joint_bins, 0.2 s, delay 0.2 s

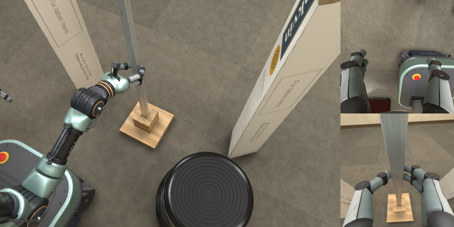R joints -3 -4 111 -4 -42 90, 606 -229 493, 91 -3 -40, -3 -100 1, 19, tips 0 -18 144, 12 18 146, -12 18 146. L joints -13 0 127 0 -114 90, 329 238 387, 0 0 -100, 0 -100 0, 126, tips 0 75 145, 12 -74 147, -12 -74 147. Torso joints 291. Camera 192 -593 1243, 38 21 -90, 47 -88 -1

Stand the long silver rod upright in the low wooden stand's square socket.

126 129 116 127 142 130 8 128 128 128 128 128 128 128 128 128 128 128 128 128 128 128 255 128 128 128 128 128 128 128 128 128 128
